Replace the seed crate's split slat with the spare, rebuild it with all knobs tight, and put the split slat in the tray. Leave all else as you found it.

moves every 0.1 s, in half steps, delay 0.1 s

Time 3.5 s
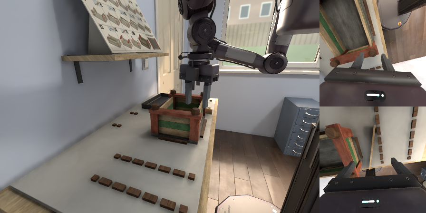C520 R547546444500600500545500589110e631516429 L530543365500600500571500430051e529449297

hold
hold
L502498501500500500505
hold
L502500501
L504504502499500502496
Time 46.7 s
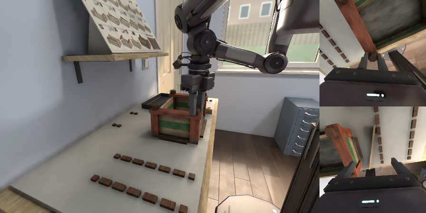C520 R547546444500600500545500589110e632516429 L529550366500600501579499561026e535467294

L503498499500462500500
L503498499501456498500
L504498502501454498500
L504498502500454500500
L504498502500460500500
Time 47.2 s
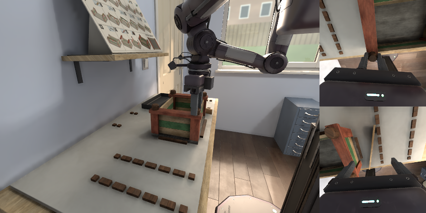C520 R547546444500600500545500589110e632516429 L529549366500600501551499586026e536467293

L504498502500476500500
hold
hold
L504498502500500500515
hold
hold
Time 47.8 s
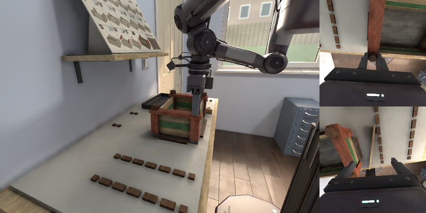C520 R547546444500600500545500589110e632516429 L529549366500600501538499593026e536468294

hold
hold
hold
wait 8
L503498499500506500500
L503498499499528502500
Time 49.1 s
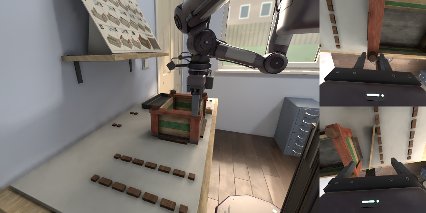C520 R547546444500600500545500589110e632516429 L529549366500600501539499592041e536468294

L502498501499550502500
L504498502500560500500
L504500502500560500500
L504500500499560502500
L504498500499562502500
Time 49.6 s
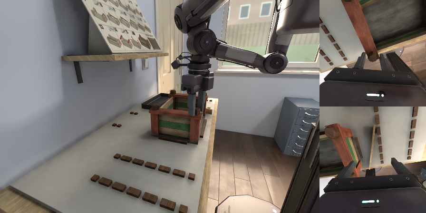C520 R547546444500600500545500589110e632516429 L529550366500600501577499563041e536467294

L502498501500560500500
L502498501500560500500
L502498501499560502500
L502498501499560502500
L502498501500560500500
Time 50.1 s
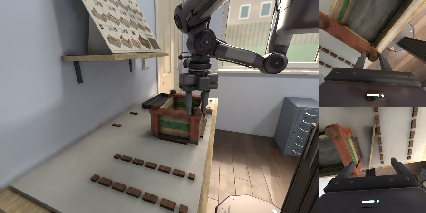C520 R547546444500600500545500589110e632516429 L529549366500600501599500510041e535467294

L504498502500560500500
L504498500501560503500
L504500500501560503500
L504500500500560500500
L504498502500560500500
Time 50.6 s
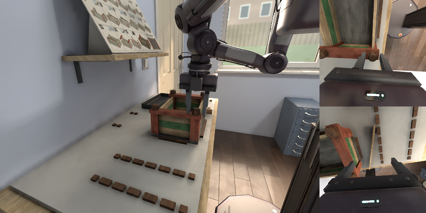C520 R547546444500600500545500589110e632516429 L530550365500600501589501454041e535466293

L502498501499560502500
L502498501499560502500
L504498502500560500500
L504498502500562500500
L504498502499560502500
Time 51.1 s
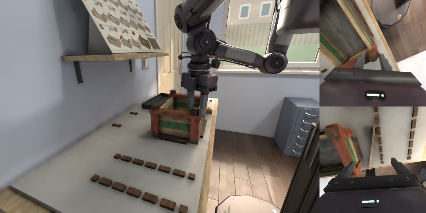C520 R547546444500600500545500589110e632516429 L530549365500600501549501413041e535465294

L504498502499560502500
L504498502500560500500
L502498501500560500500
L502500501502560501500
L502500501501560503500
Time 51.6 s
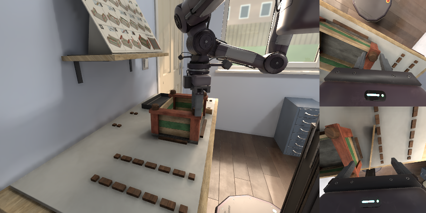C520 R547546444500600500545500589110e632516429 L530549365500600501493501400041e534465294

L503498499499554502500
L503498499500532500500
L502498501500510500500
hold
L504498502
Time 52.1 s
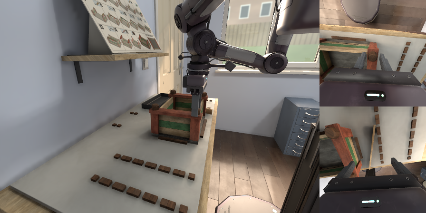C520 R547546444500600500545500589110e632516429 L529549365500600501462501408041e534465294

hold
L504498500
hold
hold
L502498501500500500497
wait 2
L504498502500500500497
hold
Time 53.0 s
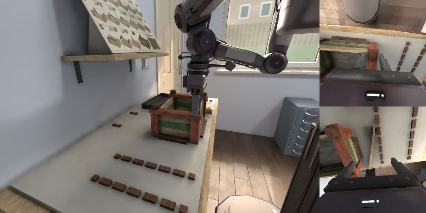C520 R547546444500600500545500589110e632516429 L529549365500600501462501407038e534464294

L502500501500500500497
hold
L504498500499500502497
hold
L504498502500500500497
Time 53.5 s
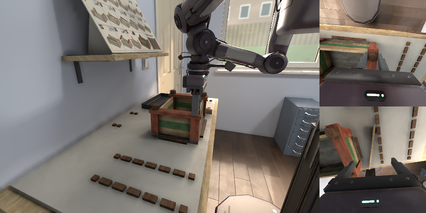C520 R547546444500600500545500589110e632516429 L529550365500600501462501407029e534465294

hold
L502498501500500500497
hold
L502498501500500500497
L502498501500500500497
L502498501500500500497
hold
L502498501500500500497
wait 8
L504498502
hold
hold
hold
hold
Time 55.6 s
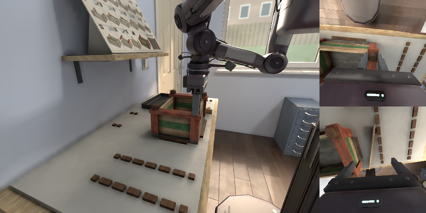C520 R547546444500600500545500589110e632516429 L529549365500600501462501407026e534465294

hold
L504498502500492500500
L504498502500464500500
L504498502500436500500
L504498502500424500500
L504498502500422500500
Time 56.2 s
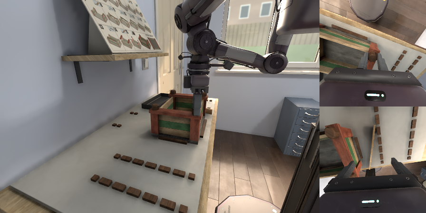C520 R547546444500600500545500589110e632516429 L530549365500600501495501400026e534465294

L504498502500422500500
L504498502501422498500
L504498502501422498500
L504498502500422500500
L502498501500422500500
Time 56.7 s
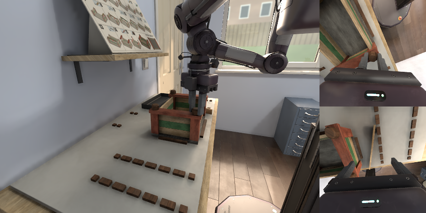C520 R547546444500600500545500589110e632516429 L530549365500600501564501423026e535467294

L502498501500422500500
L502498501500422500500
L502498501501422498500
L502498501501422498500
L502498501500422500500
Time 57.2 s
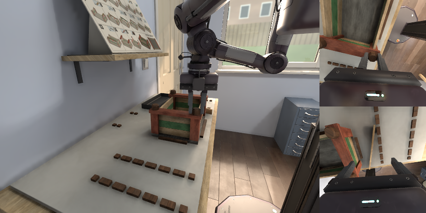C520 R547546444500600500545500589110e632516429 L530549366500600501599500487026e536468293

L502498501500422500500
L503498499500422500500
L503498499501422498500
L504498500501422498500
L504498500500422500500
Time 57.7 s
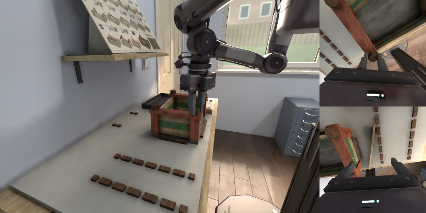C520 R547546444500600500545500589110e632516429 L529549366500600501581499558026e537470293

L504498500500422500500
L504498500501430498500
L504498502501458498500
hold
hold
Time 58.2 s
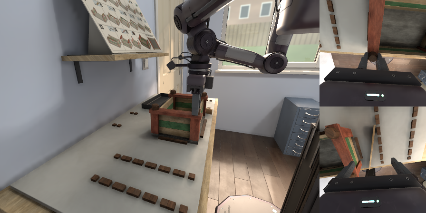C520 R547546444500600500545500589110e632516429 L529549366500600501538499593026e537470293

L504498502500500500500
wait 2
L502496501e495490502
Le493486501
L504498502e499504502
Le501506503
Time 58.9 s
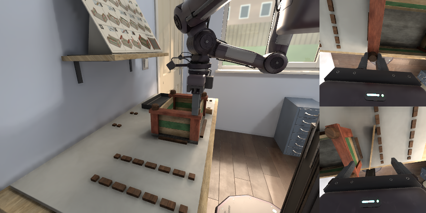C520 R547546444500600500545500589110e632516429 L529549366500600501538499593026e536469293

hold
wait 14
L504498502500500500515
hold
hold
hold
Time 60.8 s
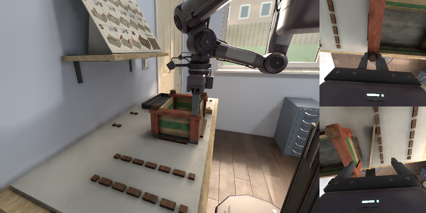C520 R547546444500600500545500589110e632516429 L529549366500600501538499593026e536469294

hold
hold
hold
hold
hold
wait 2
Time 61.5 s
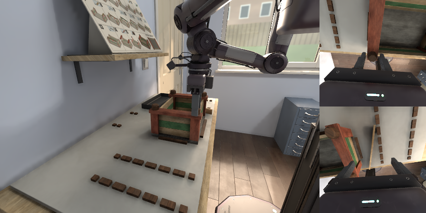C520 R547546444500600500545500589110e632516429 L529549366500600501538499593041e537469294

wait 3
L502498501500514500500
L503498499499538502500
L503498499499556502500
L504498502500560500500
L504500502500560500500
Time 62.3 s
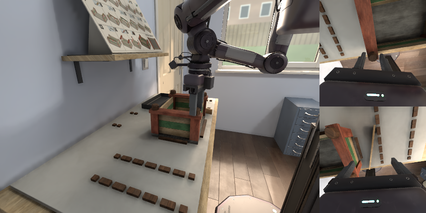C520 R547546444500600500545500589110e632516429 L529549366500600501564499577041e536469293

L502500501499560502500
L503498499499560502500
L504496500500560500500
L504498502500562500500
L502498501501560503500
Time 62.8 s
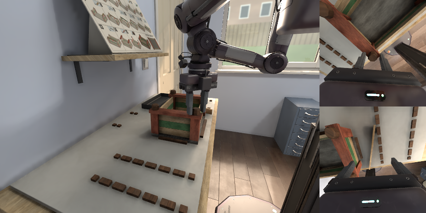C520 R547546444500600500545500589110e632516429 L529549366500600501596499529041e536468293

L502498501501560503500
L503498499500560500500
L504500500500560500500
L504500502499560502500
L504498502499560502500
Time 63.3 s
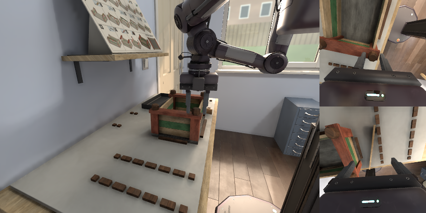C520 R547546444500600500545500589110e632516429 L530549366500600502596500472041e536467293

L502498501499560502500
L502498501499560502500
L502498501500562500500
L502498501500560500500
L502498501499560502500
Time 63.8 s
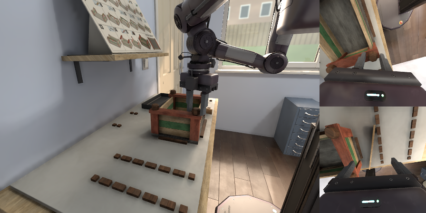C520 R547546444500600500545500589110e632516429 L530549365500600501564501423041e536467293

L504498500499560502500
L504498500500560500500
L504498502500560500500
L502498501502560501500
L502498501502560501500
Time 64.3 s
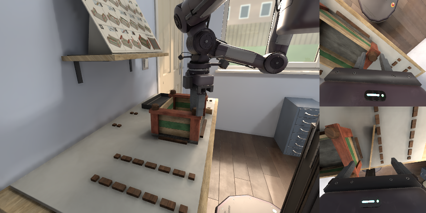C520 R547546444500600500545500589110e632516429 L530549365500600501512501401041e535467294

L504500502499560502500
L504500502499560502500
L504498502500546500500
L504498500500522500500
hold
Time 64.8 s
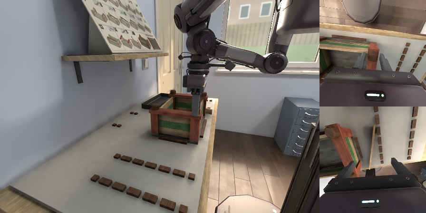C520 R547546444500600500545500589110e632516429 L529549365500600501463501407041e535466294

hold
L502498501
hold
hold
hold
L504498502500500500497
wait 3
L502498501500500500497
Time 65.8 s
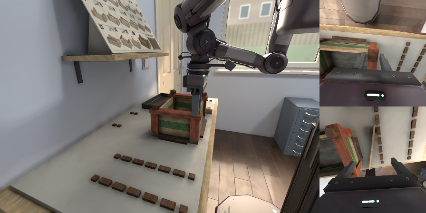C520 R547546444500600500545500589110e632516429 L529549365500600501462501407038e535466294

hold
L502498501499500502497
hold
L504498500500500500497
hold
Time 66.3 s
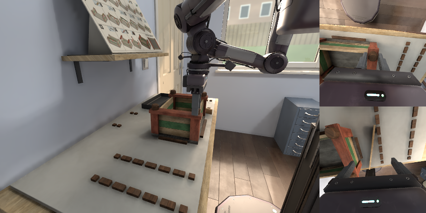C520 R547546444500600500545500589110e632516429 L529549365500600501462501407032e535466294

L503500499500500500497
L502500501
L504500502500500500497
hold
L504500502500500500497
L504498502500500500497
L504498502500500500497
hold
L504498502500500500497
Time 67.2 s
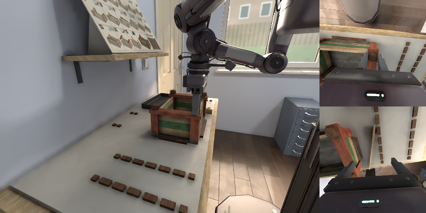C520 R547546444500600500545500589110e632516429 L529549365500600501462501407026e535466294

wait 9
L502498501
hold
hold
hold
L502498501500482500500
L502498501500450500500
L502498501500428500500
L502498501500422500500
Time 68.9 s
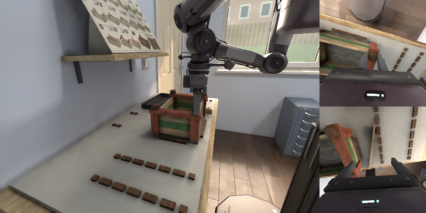C520 R547546444500600500545500589110e632516429 L529549365500600501486501401026e535466294

L504498502500422500500
L504498502500422500500
L504498502500422500500
L504498502501422498500
L502498501501422498500
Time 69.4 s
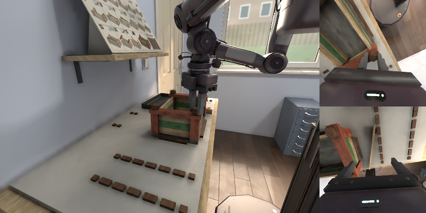C520 R547546444500600500545500589110e632516429 L530549365500600501557501418026e536468294

L502498501500422500500
L502498501500422500500
L502498501500422500500
L502498501500422500500
L502498501500422500500
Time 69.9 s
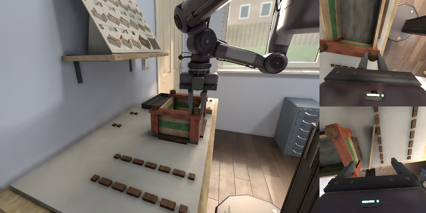C520 R547546444500600500545500589110e632516429 L530549366500600501598500479026e537469293

L502498501501422498500
L504498502501422498500
L504498502500422500500
L504498502500422500500
L504498502501422498500
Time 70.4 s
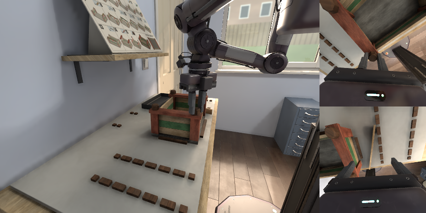C520 R547546444500600500545500589110e632516429 L529549366499600501586500551026e537470293

L504498502501422498500
L504498502500422500500
L504498502500440500500
L504498502501472498500
hold
